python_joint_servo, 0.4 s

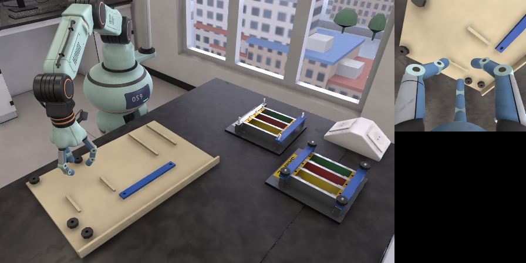R joints 49 57 54 3 67 -49, 441 -503 128, -1 0 -100, 100 -1 -1, 47, tips 0 -32 147, 27 16 147, -27 16 147. Torso joints 322. Base. Camera 1165 -777 733, -54 61 -58, 75 66 0
arm.servo_j([0.848, 0.987, 0.938, 0.051, 1.176, -0.857])
arm.gripper.move(0.047)
arm.move_thumb(0.000, -0.032, 0.147)
arm.move_index(0.027, 0.016, 0.147)
arm.move_middle(-0.027, 0.016, 0.147)
torso.move(0.322)
base.move(0.000, 0.000, 0.000)

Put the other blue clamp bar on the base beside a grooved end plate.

arm.servo_j([0.702, 0.924, 1.056, 0.052, 1.113, -0.698])
arm.gripper.move(0.048)
arm.move_thumb(0.000, -0.032, 0.146)
arm.move_index(0.027, 0.016, 0.146)
arm.move_middle(-0.028, 0.016, 0.146)
